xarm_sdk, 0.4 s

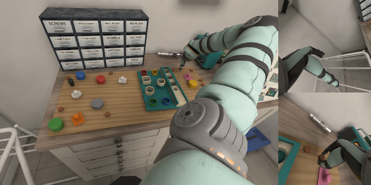R 277 -774 50, 0 -1 -100, 36 -93 1, 9, tips 13 24 104, 13 54 105, 5 36 57. L 481 201 369, 0 0 -100, -100 0 0, 81, tips 13 10 103, 18 -89 104, 3 -90 105. Base. Head -52 42. Camera 94 -68 491, 39 -58 -72, -78 -62 7
right.set_servo_cartesian([276.5, -774.3, 49.9, 179.5, 0.3, 21.0])
right.set_gripper_position(91)
right.move_thumb(12.9, 23.9, 104.0)
right.move_index(13.2, 54.1, 104.7)
right.move_middle(5.1, 36.3, 57.3)
left.set_servo_cartesian([480.5, 201.1, 369.2, 180.0, 0.1, -89.9])
left.set_gripper_position(850)
left.move_thumb(12.7, 10.3, 103.3)
left.move_index(17.8, -89.0, 104.3)
left.move_middle(3.4, -89.5, 105.2)
base.move(0.0, 0.0, 0.0)
head.move(-51.5, 42.3)

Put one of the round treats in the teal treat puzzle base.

right.set_servo_cartesian([283.9, -704.1, 83.9, 180.2, 0.3, 28.5])
right.set_gripper_position(0)
right.move_thumb(13.9, 30.1, 102.3)
right.move_index(13.9, 48.1, 103.1)
right.move_middle(5.1, 36.3, 54.8)
left.set_servo_cartesian([480.3, 201.6, 369.1, 179.9, 0.1, -89.9])
head.move(-51.4, 42.2)
